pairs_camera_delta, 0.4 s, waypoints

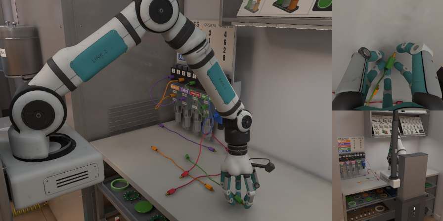R 227 277 942, 5 99 16, -100 6 -4, 30, tips 0 -27 147, 43 -14 146, 15 20 147, -10 13 147, -11 -4 147. Base. Camera 594, 0 -95 -32

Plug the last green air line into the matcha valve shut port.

position x=+0 y=-2 z=+1 rotation rx=-26.2 ry=+3.0 rz=-10.2 grip=-1 index index_x=+0 index_y=+0 index_z=+1 middle middle_x=+0 middle_y=+0 middle_z=+0 ring ring_x=+0 ring_y=+1 ring_z=+0 little little_x=+0 little_y=+1 little_z=+0 | base forward=+0 left=+0 turn_left=+0.0
